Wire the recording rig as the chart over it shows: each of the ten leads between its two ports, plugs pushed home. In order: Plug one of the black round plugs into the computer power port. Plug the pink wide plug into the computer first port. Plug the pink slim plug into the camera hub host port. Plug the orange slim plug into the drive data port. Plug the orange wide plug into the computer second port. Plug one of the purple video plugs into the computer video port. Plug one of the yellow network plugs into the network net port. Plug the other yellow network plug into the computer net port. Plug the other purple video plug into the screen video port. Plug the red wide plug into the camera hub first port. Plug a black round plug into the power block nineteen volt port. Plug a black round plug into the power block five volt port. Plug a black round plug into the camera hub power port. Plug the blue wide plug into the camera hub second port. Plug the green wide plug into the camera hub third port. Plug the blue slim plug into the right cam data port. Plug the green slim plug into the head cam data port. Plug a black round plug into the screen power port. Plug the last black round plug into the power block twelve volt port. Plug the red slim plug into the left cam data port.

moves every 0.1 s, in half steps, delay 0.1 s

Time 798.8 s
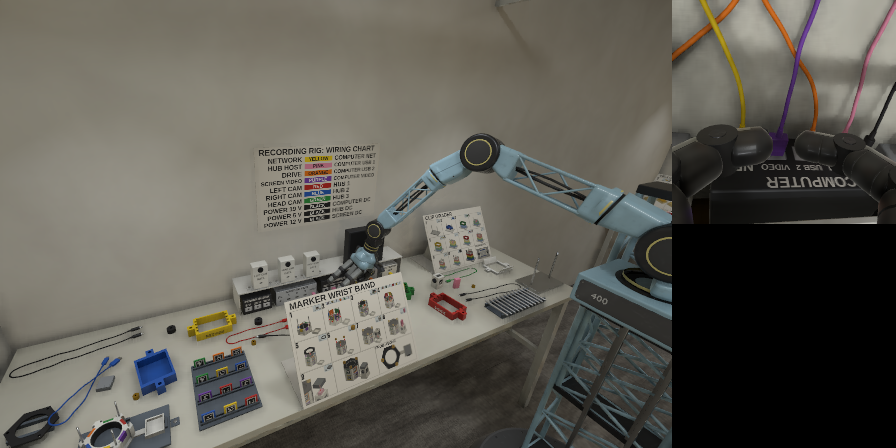C522 R524690544474597505424483437015t500480658i530624658m500518660r470625657e612540502

R414480422499454496500
R413492420500454498500
R411500418500454498500
R414504416500454498500
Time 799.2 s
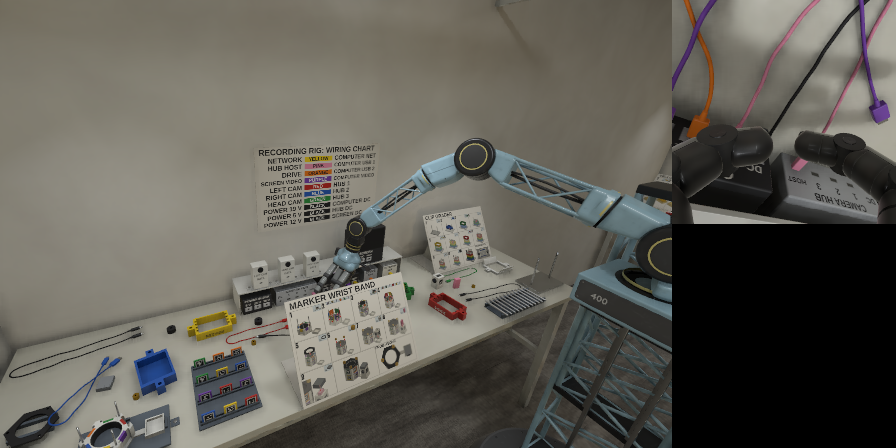C522 R506685527477597497449485415015t500480658i530625657m500518660r470625657e605545496

R414508416500454498500
R419508419500456498500
R448506448500474498500
R481502482500492500500
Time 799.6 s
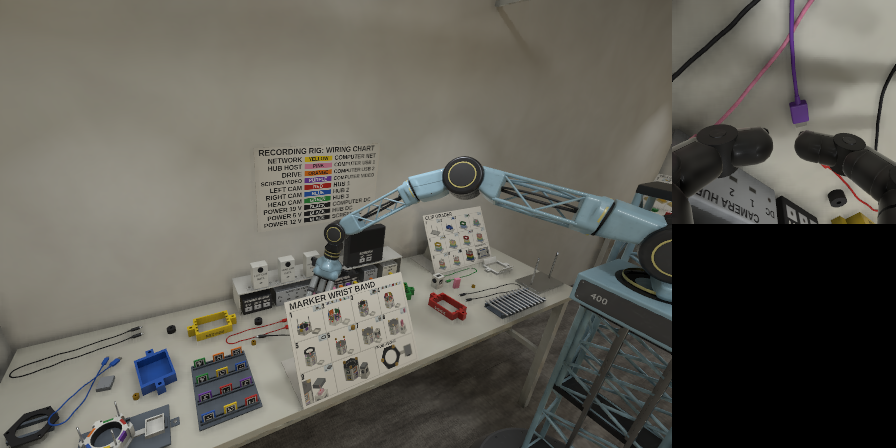C522 R488687509482598490481486403015t500480658i530625657m500518660r470625657e595559488

hold
R503498503500500502500
hold
R500502498500498500500
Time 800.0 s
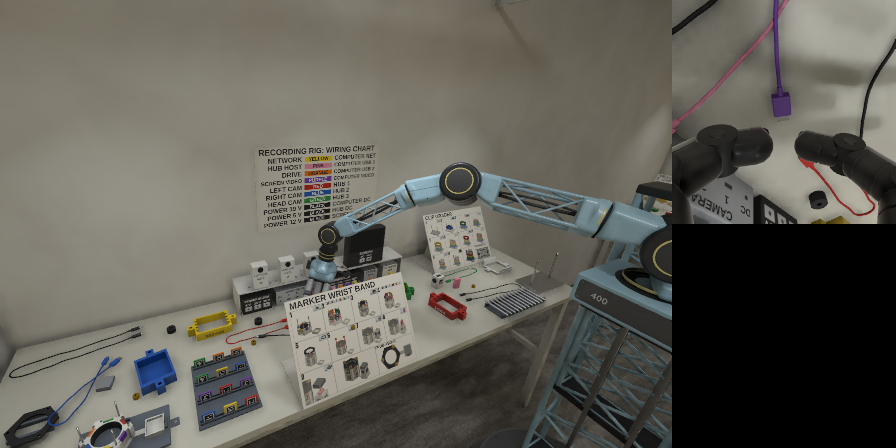C522 R485687507482598489485486402015t500480658i530625657m500518660r470625657e594561486

R505518497500482500500
R509536494500464500500
R509552494500468500500
R504552493500480500500
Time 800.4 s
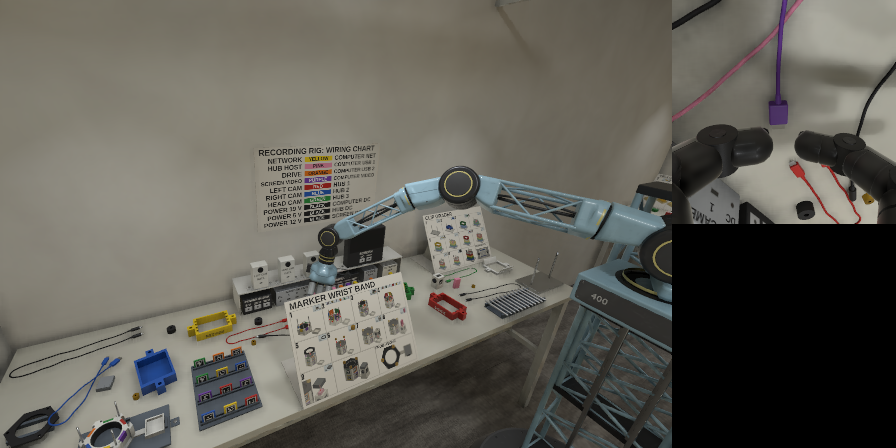C522 R486690506484598488494487401015t500480658i530625657m500518660r470625657e594566487

R501550494500490500500
R503542497
R504532499
R502522500
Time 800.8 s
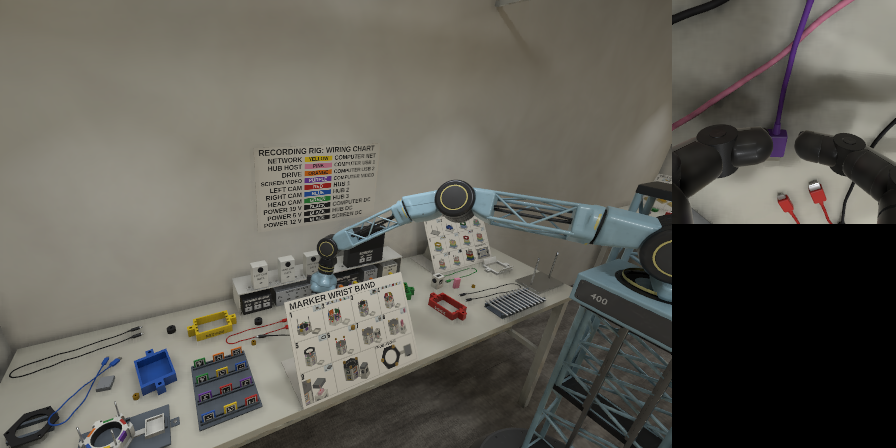C522 R487700505486598485508486401015t500480658i530625657m500518660r470625657e593576486

R500516500
R500514500t500502500m500498500
R500508500t500505500m500495500
Rm500495500
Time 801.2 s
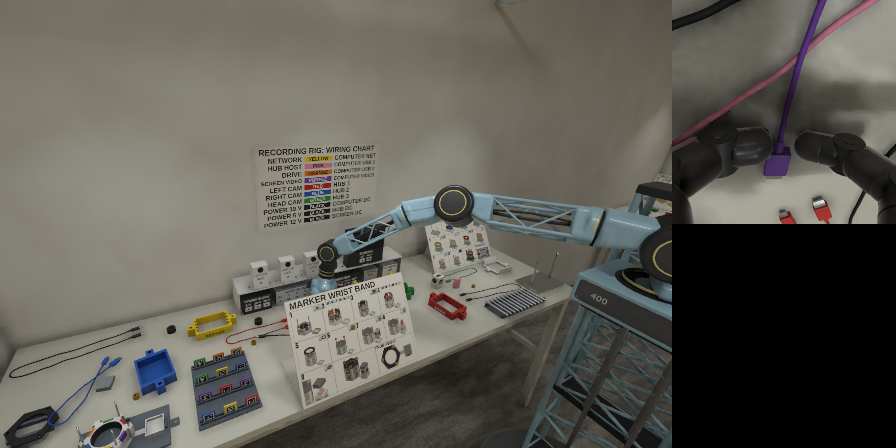C522 R487706505486598485508486401014t500480657i530625657m500517660r470625657e593579486

R500502498t500504501m500495500
Rt500503501m500495500
Rt500503501m500495500
Rt500503501m500495500
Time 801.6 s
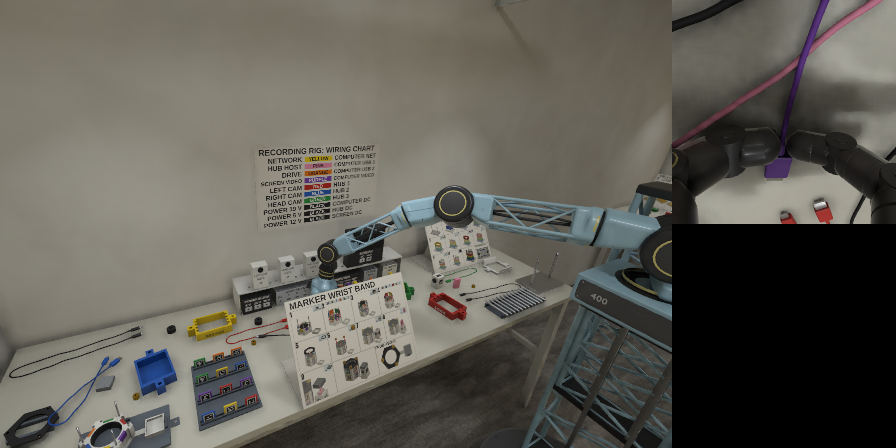C522 R487706505486598486508487401002t500486657i530625657m500511660r470625657e593579486

Rt500499500m500494499
Rt500500499i500499500m500497498r500499501
Rt500503498i500495504m500494496r500494505
Ri500493506m500494496r500493506
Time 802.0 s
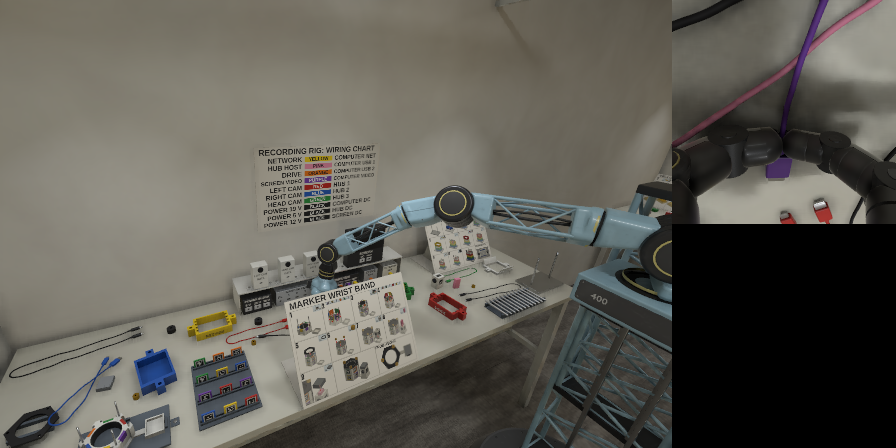C522 R487706505486598486508487401000t500486658i530624657m500508661r470625657e593579486

R500498500i500492506r500492506
R502496498i500492506r500492506
Rt500503499i500492506m500495497r500492506
R500496500t500502500i500493505m500496498r500492505
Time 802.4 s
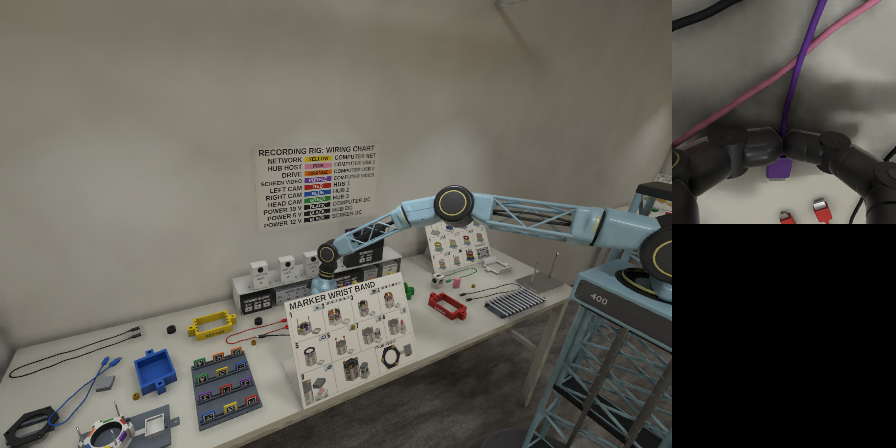C522 R487706505486598485508486401000t500487657i530615664m500508661r470615664e593579486

R500490500i500494504r500494504
R500482500i500498501r500498501
R500472500t500502499r500501500
R500466500i500502499r500502499
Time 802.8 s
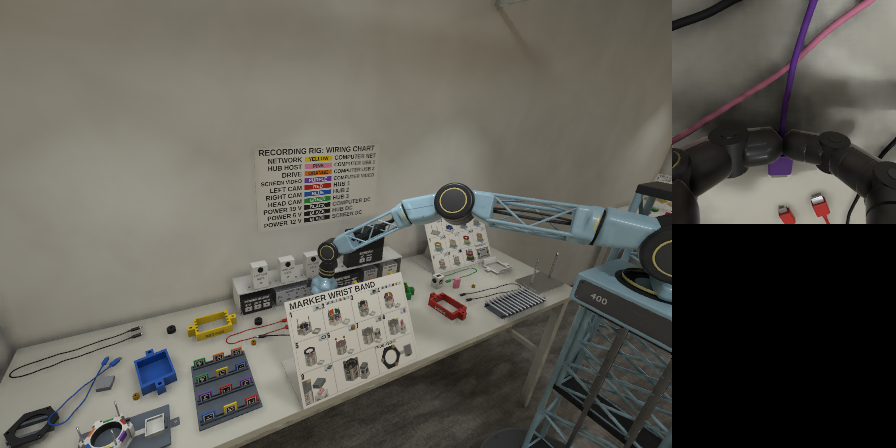C522 R487704505485598485508486401000t500487658i530608669m500508661r470608669e593577486

R500462500
R500466500
R500478502
hold
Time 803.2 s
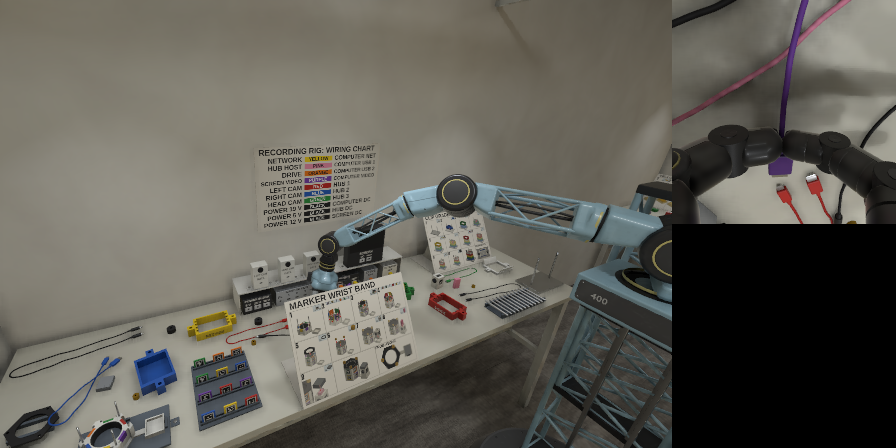C522 R487696505485598486508487401000t500487658i530610668m500508661r470610668e594570487

hold
hold
R505454503500502500500t500503498m500495497
R511408506500504500500t500504498i500496502m500493496r500496502
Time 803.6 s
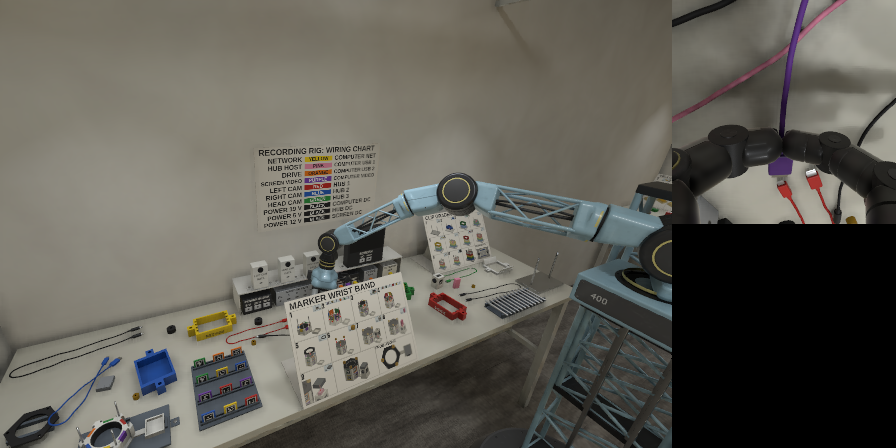C522 R487695505485598485508486401000t500487658i530610668m500508661r470610668e594570487

R516382512500506502500t500505497i500494504m500492495r500494504
R520394510498508500500t500506496i500492504m500490494r500492505
R526412520500514500500t500507496i500493504m500489493r500492504
R539428529500520502500t500508495i500494503m500487492r500495502
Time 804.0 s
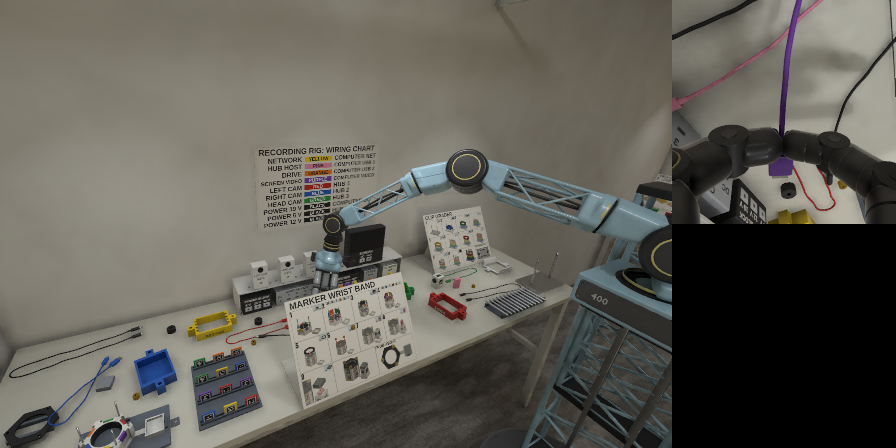C522 R490675507484598486503487401000t500487658i530604672m500508660r470604672e599550490

R558448545500528502500t500509495i500494503m500486491r500496502
R571470558500536502500t500510494i500495502m500485490r500496502
R578488564502542502500r500496502
R586494567502544502500i500498501
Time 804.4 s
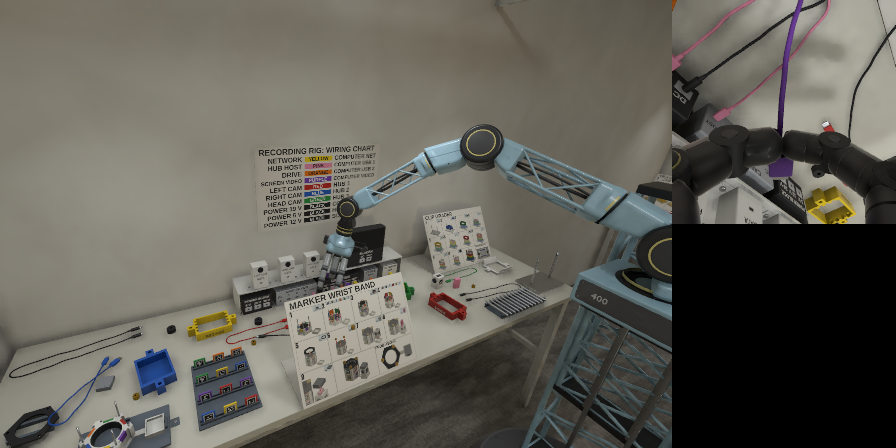C522 R499664515480598490487487402000t500487658i530598675m500508660r470599675e608533494

R587498570501544504500
R587502572503546503500
R585502571503546503500r500499500
R583500569503544503500
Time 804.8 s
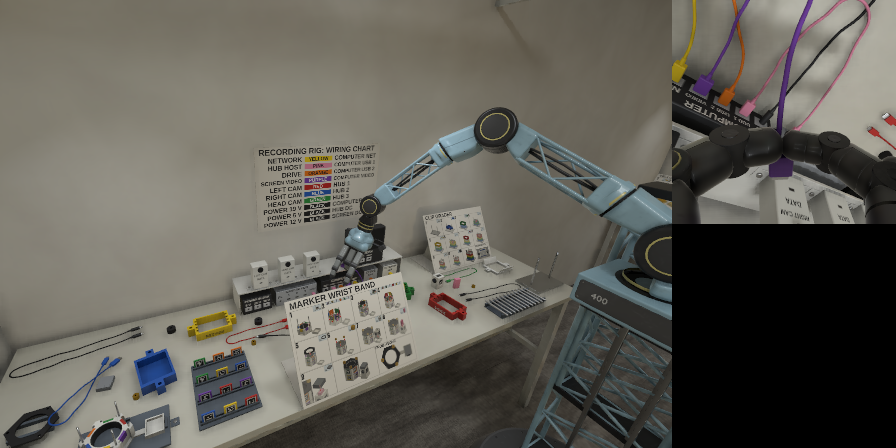C522 R520663532475597500452487413000t500487658i530595676m500508660r470595676e618521497

R587502572504544501500
R585506569506544501500
R577512561506542501500
R566520553504536499500
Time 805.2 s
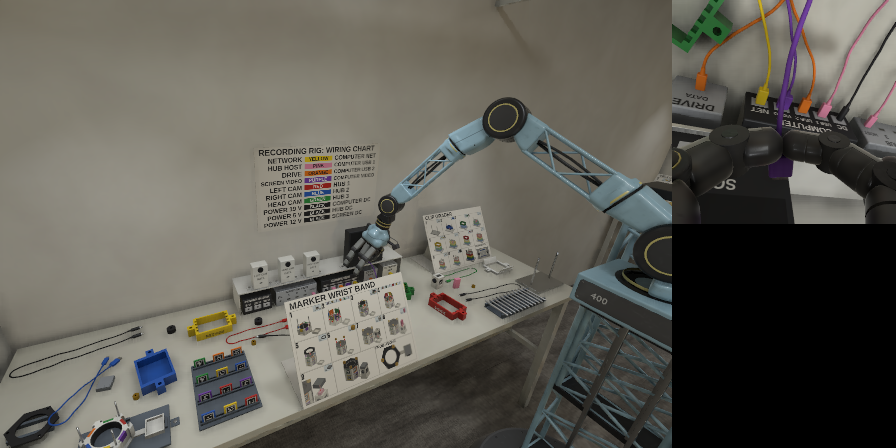C522 R538664547475596511426488434000t500487658i530595676m500508660r470594676e623514497

R548530543502526498500m500484490
R531540529502516498500
R515544517502508498500
R502538509
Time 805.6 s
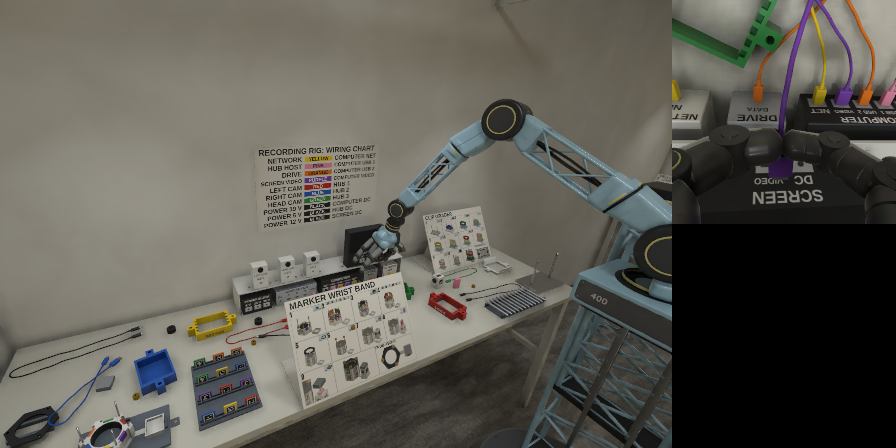C522 R549670557478596518414489450000t500487658i530595676m500508660r470594676e622515497

R499522504t500508495i500499500m500486492
Rt500505497m500491495r500499501
Rm500492496
hold
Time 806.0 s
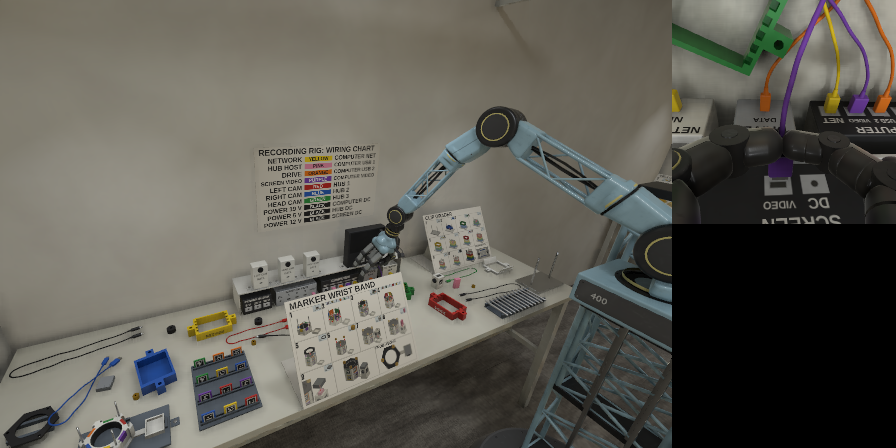C522 R549676558478596519413490451000t500487658i530594676m500508660r470594676e620519498

R500500500t500505497
Rr500501499
R500500502498500500500
R497498505491500496500
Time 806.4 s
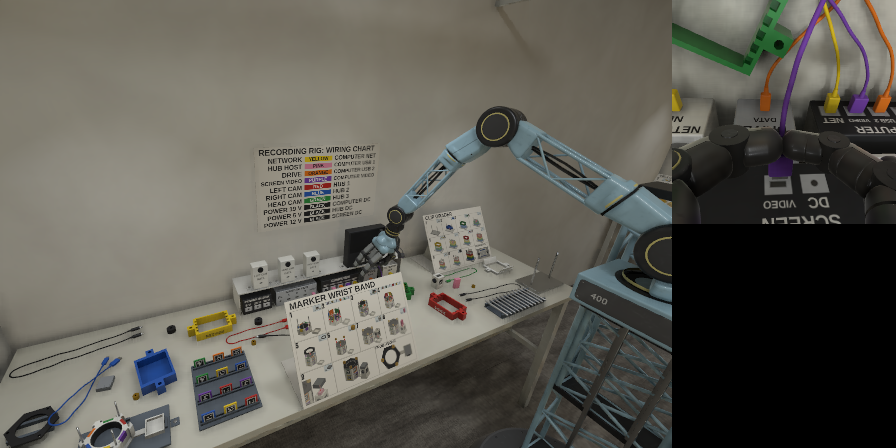C522 R549676558478596519413490451000t500487658i530594676m500508661r470594677e620519498

R496498509485500493500
R496498511483498492500i500501500m500491495
R496500509487498493500m500492495
R496500509
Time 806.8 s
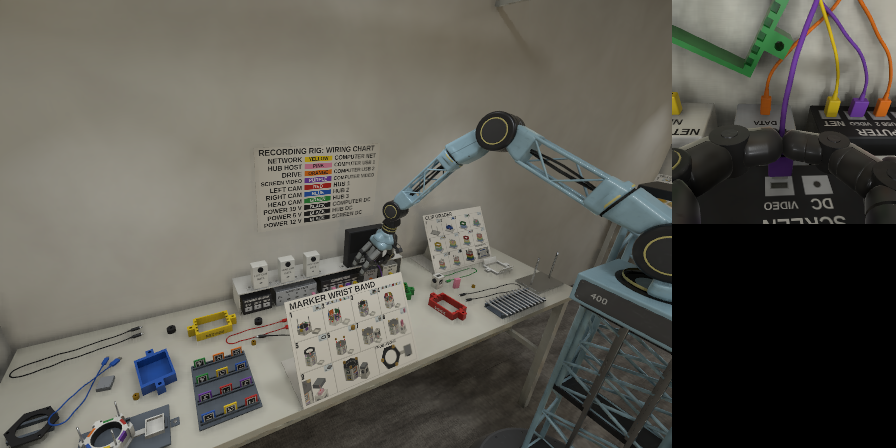C522 R549675560483598509413489451000t500487658i530595676m500508661r470595676e623523503

R496500507498500500500
R496500507
R496500507
R497500503
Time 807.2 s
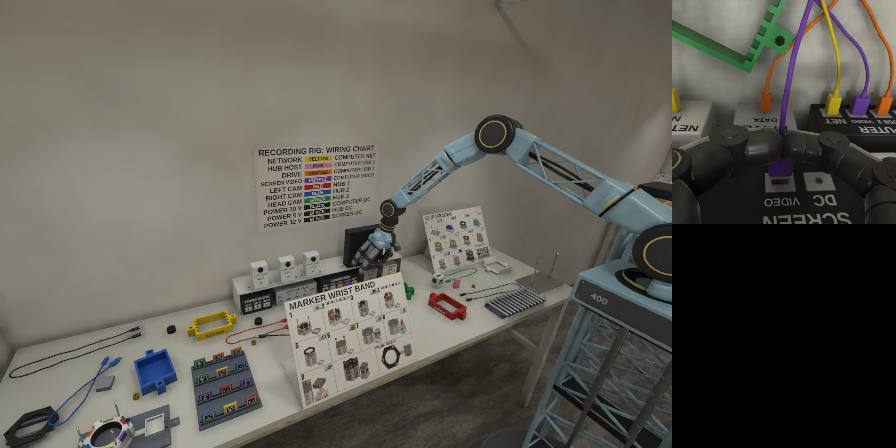C522 R548675562484598507413489451000t500487658i530595676m500508661r470595676e623526504

R500500502
R500498502
R500498502
R498500502
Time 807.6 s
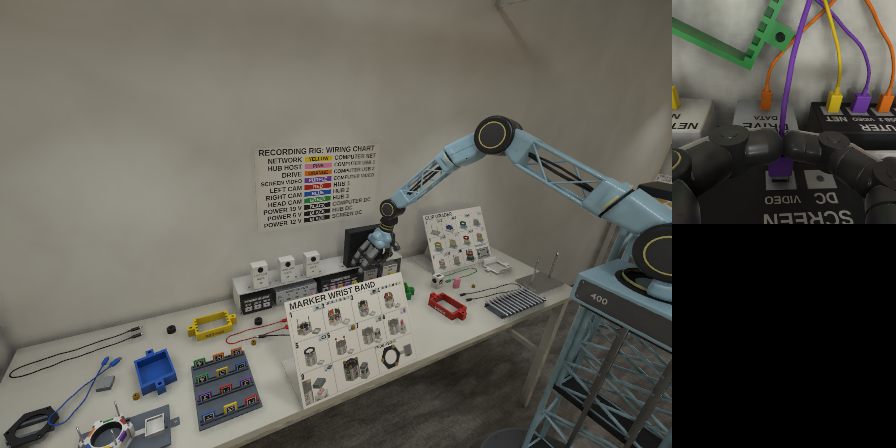C522 R547676563484598507413489452000t500487658i530595676m500508661r470595676e623527505

Rt500504498i500502499m500494497r500502499
R500500502i500506497r500506497
Ri500508496r500508496
Ri500508496r500508496
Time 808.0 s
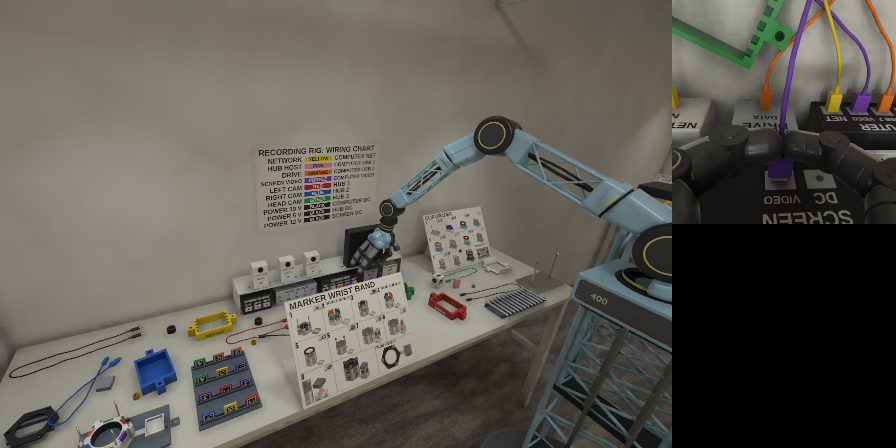C522 R547676563484598507413489451000t500487658i530597675m500508661r470597675e623527505

Ri500507496r500508496
Ri500507496r500507496
R497500503500498500500i500507496r500507496
R494500507500494500500i500507496r500506496
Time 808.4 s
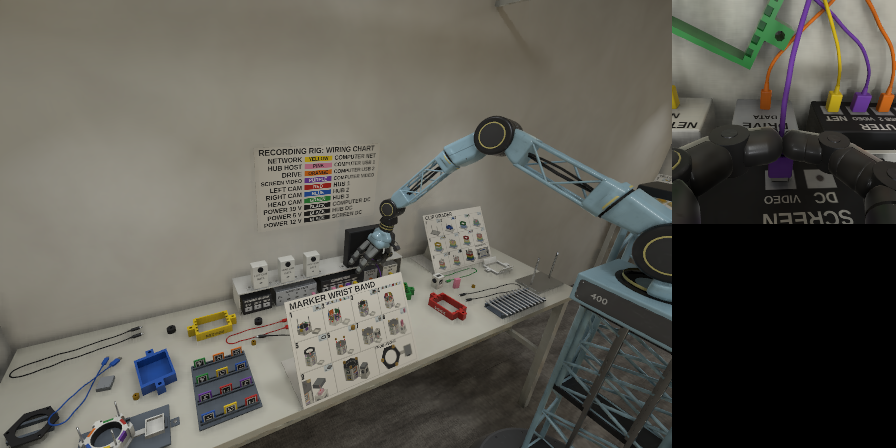C522 R547676563484598507413489451000t500487658i530608670m500508661r470608669e623527505

R494502507500490500500i500505496r500505497
R494502507500488500500i500504497r500504497
R494500507500492500500
R494500507i500501499m500493496r500501499
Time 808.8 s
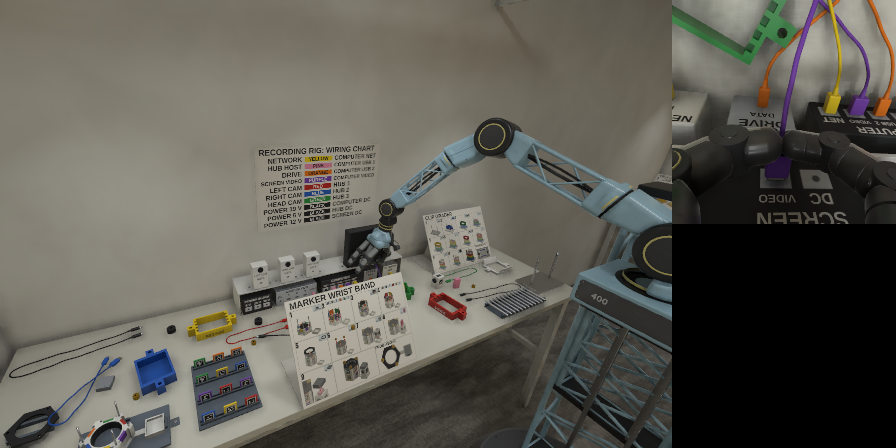C522 R546676563483598506416489446000t500487659i530613666m500508661r470613666e624529506

R494500509t500505497i500499501m500492495r500499501
hold
R494498509t500506496i500497502m500491494r500497502
R494498509
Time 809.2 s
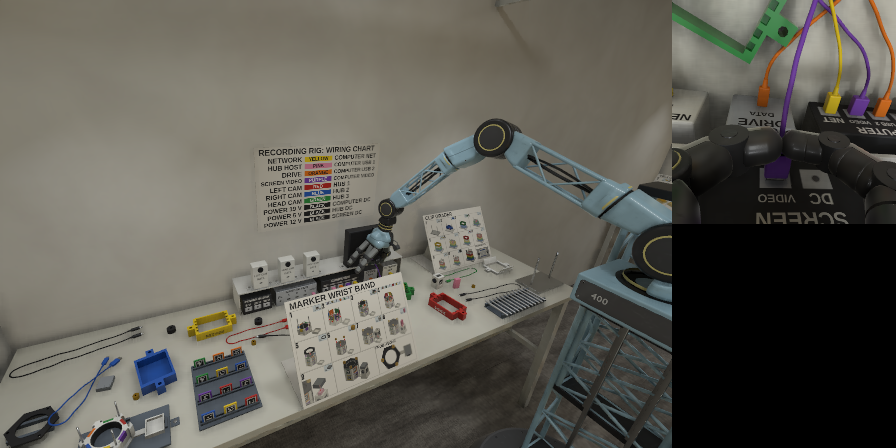C522 R546676564484598506417489445000t500487659i530614666m500508661r470613666e624529507

R494498509t500507496i500497502m500489494r500497502
Ri500497502m500488493r500497502
R494498509
Rt500508495i500497502m500487492r500497502
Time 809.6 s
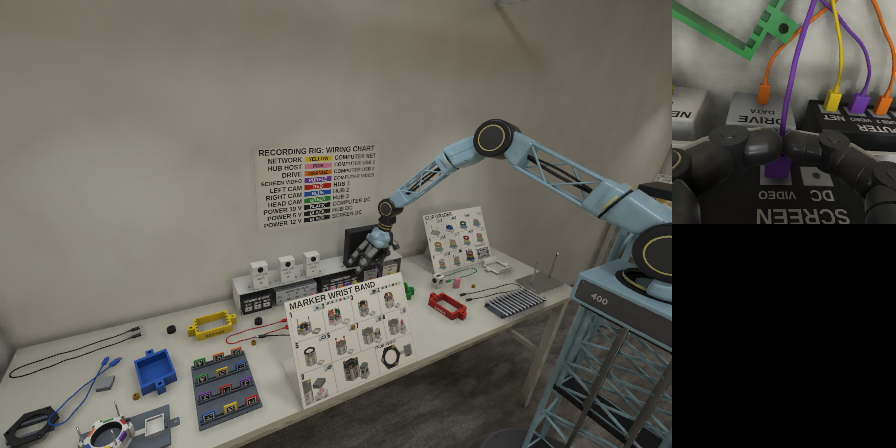C522 R546676564484598506417489445000t500487658i530610668m500508661r470610668e624530507

Rt500509495i500497502m500486492r500497502
R494498507t500509494i500496502m500486491r500497502
Rt500510494m500485490r500497502
Ri500497502m500484490r500497502
Ri500497502r500497502
R497498505t500511493i500497502m500483489r500497502
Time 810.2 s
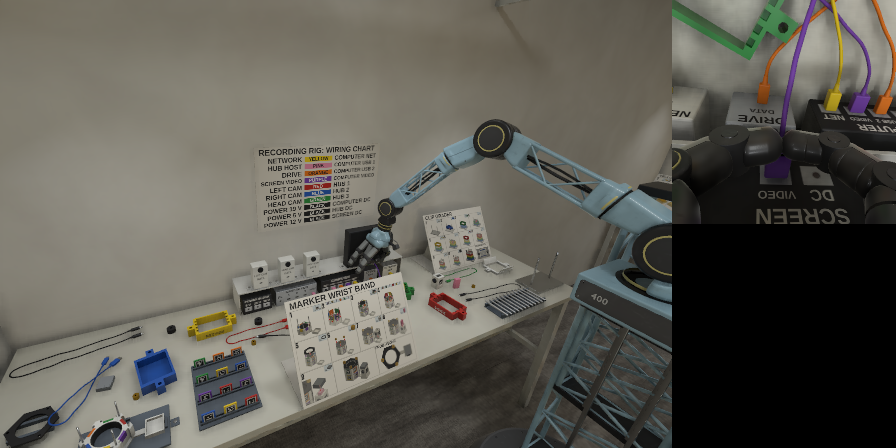C522 R546676564484598506417489445000t500487658i530605671m500508660r470605671e624530507

R498500502
R500500498t500510494i500500499m500485490r500500499
R501500494t500503496i500510494m500494494r500510494
R503500495t500496499i500518488m500506499r500516489
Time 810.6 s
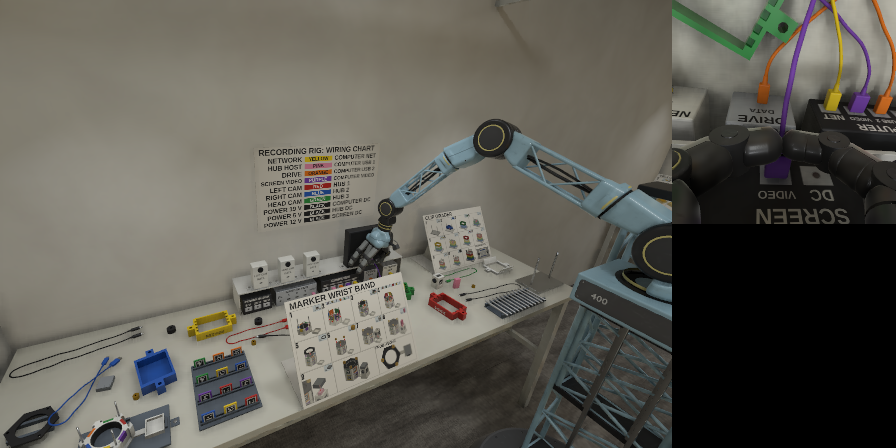C522 R546676564483598506417489445000t500487658i530602673m500508660r470602673e624529507

R503500495t500493500i500519487m500510500r500518487
R503494495t500493500i500513490m500511501r500513489
R503488495m500506501
R504476493t500498500r500504497
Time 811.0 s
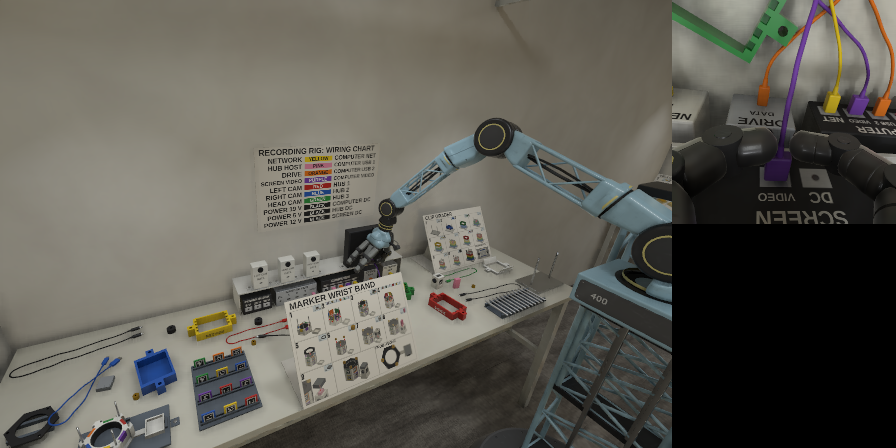C522 R546676563483598506417489445010t500482658i530623659m500516660r470621660e624528506

R504462493
R492446478498502500500
R476434450496506499500
R463422435496514499500
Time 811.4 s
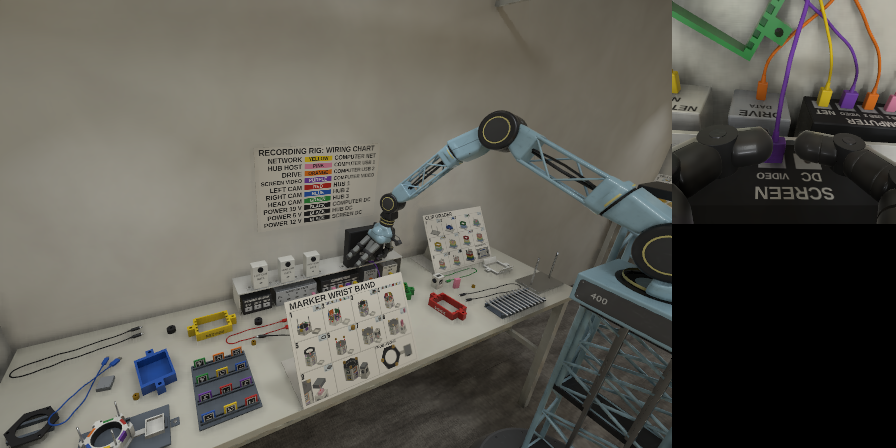C522 R547670562483598506417489445014t500480658i530624657m500518660r470625656e625522504

R462414437496528499500
R470410451496542499500
R476410460496554499500
R479418463498560500500
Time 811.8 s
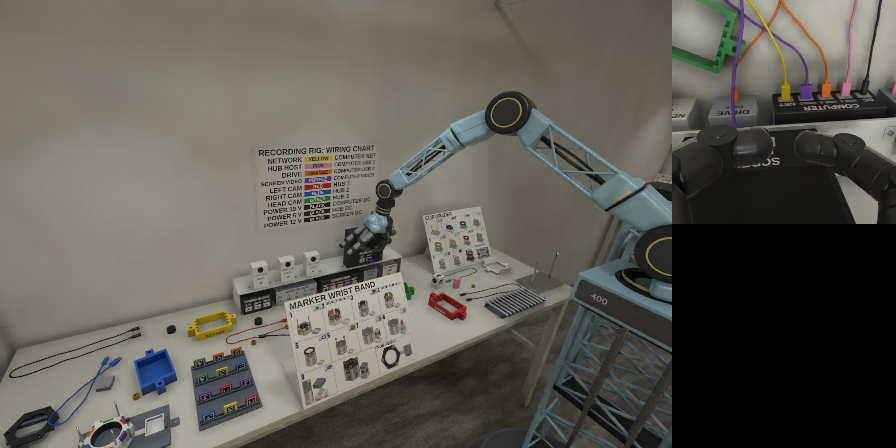C522 R540653549484599506410488459014t500480658i530624657m500518660r470625657e621508491

R479428463498564500500
R479440465498566500500
R481454465498566500500
R481470463498566502500
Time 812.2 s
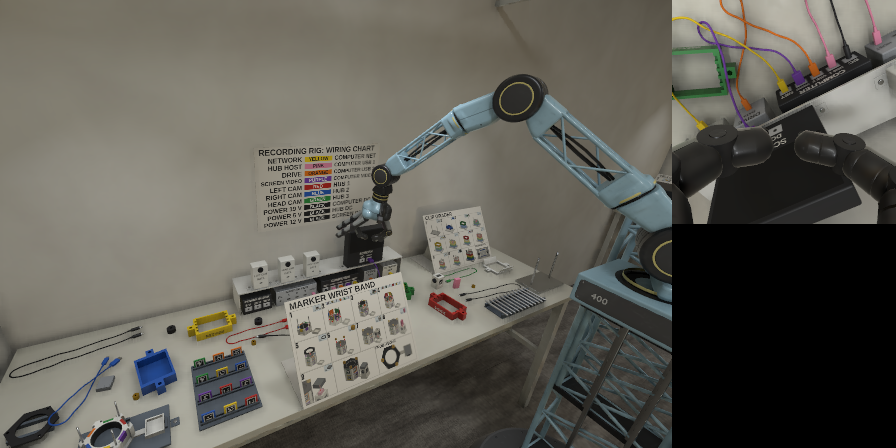C522 R535635541488599511401487510014t500480658i530624657m500518660r470625657e616498474

R479482465498564502500
R478492467498564500500
R479500465500566500500
R481504463500566502500
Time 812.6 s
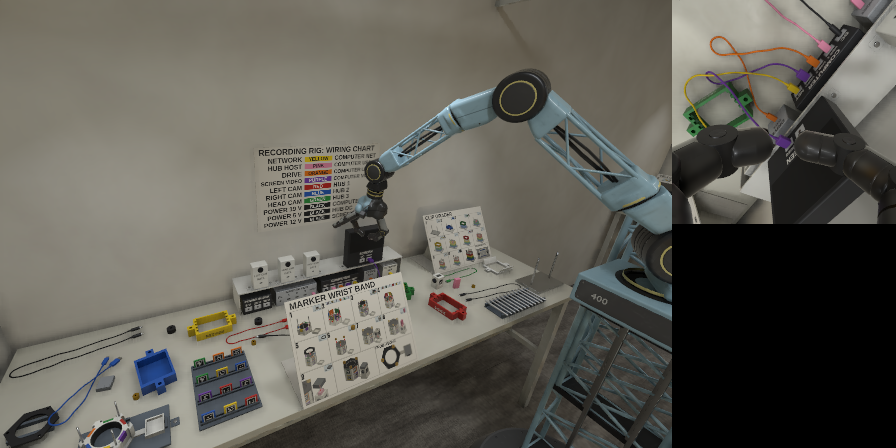C522 R531630533493599514418486556014t500480658i530624657m500518660r470625657e608497461

R481502463500566502500
R485502472500550500500
R491502486500524500500
hold
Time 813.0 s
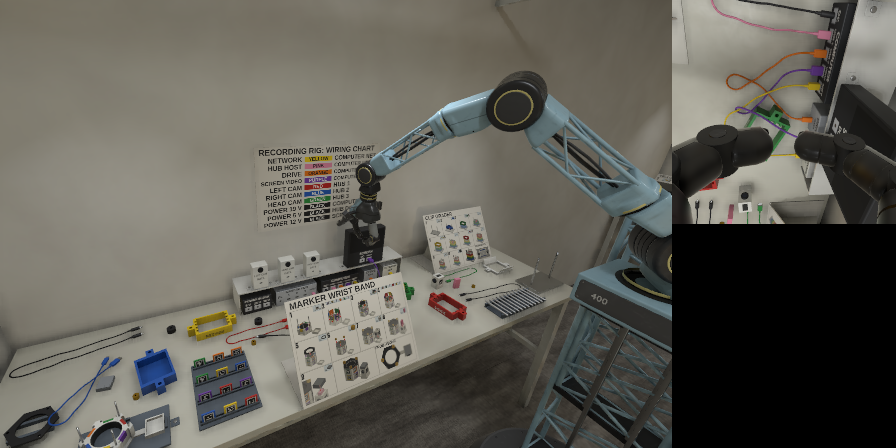C522 R527630526499599516452486586014t500480658i530624657m500518660r470625657e601501450

hold
hold
B503500500
B511500500
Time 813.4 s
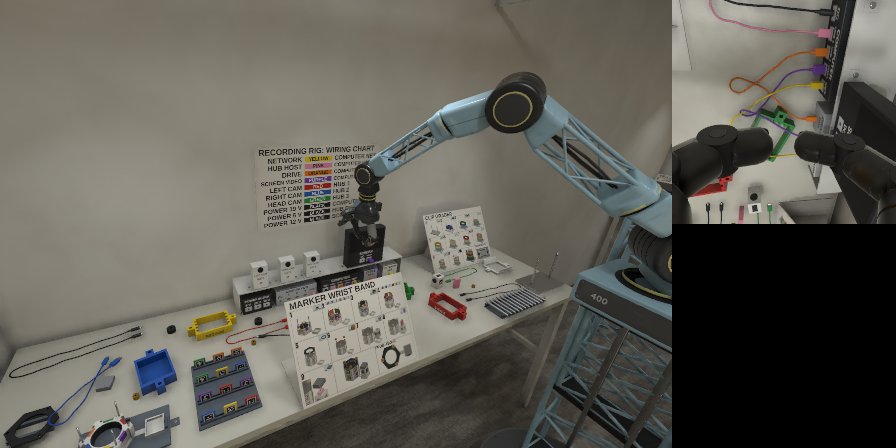C522 R527631526499599516454486588014t500480658i530624657m500518660r470625657e600501449

B522500500
B534500501
B544500502
B553500501
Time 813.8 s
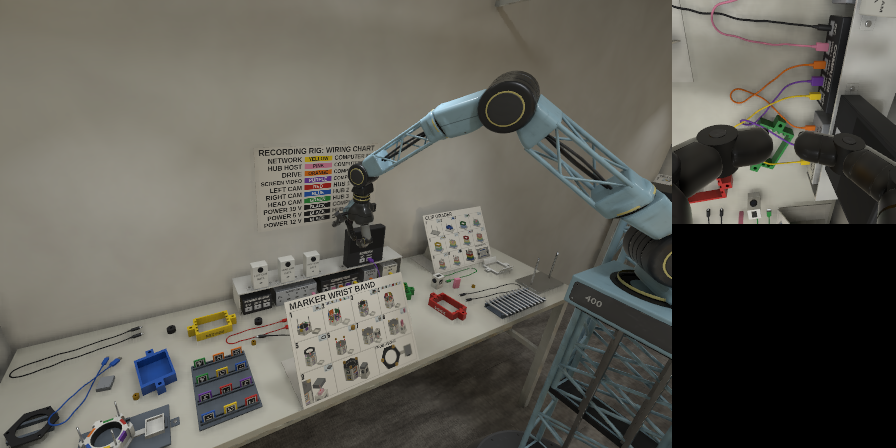C522 R521631523499599515454486588014t500480658i530624657m500518660r470625657e592501446

B559500501
B564500502
B566500502
B566500501
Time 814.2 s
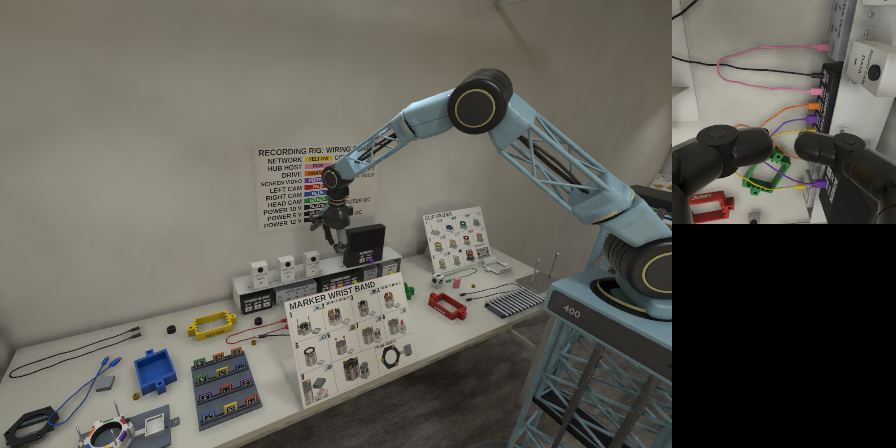C522 R500631512499599515454486587014t500480658i530624657m500518660r470625657e570501434

B564500501
B559500502
B552500502
B544500501
